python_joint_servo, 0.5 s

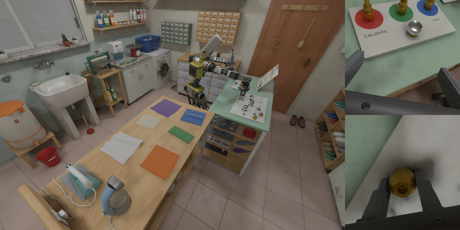R joints 58 108 -79 108 -87 68 -71, 259 -529 875, 0 0 -100, 95 -31 0, 38. L joints 83 5 -92 55 -49 54 115, 519 -142 952, -11 -77 -63, -99 14 0, 110. Torso joints 394. Base. Camera -1332 -1322 1797, 44 64 -63, 83 -56 1
right.servo_j([1.019, 1.883, -1.386, 1.886, -1.519, 1.192, -1.245])
right.gripper.move(0.038)
left.servo_j([1.456, 0.085, -1.600, 0.968, -0.862, 0.947, 2.014])
left.gripper.move(0.110)
torso.move(0.394)
base.move(0.000, 0.000, 0.000)

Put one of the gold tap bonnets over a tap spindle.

right.servo_j([1.032, 1.908, -1.337, 1.903, -1.497, 1.250, -1.250])
right.gripper.move(0.032)
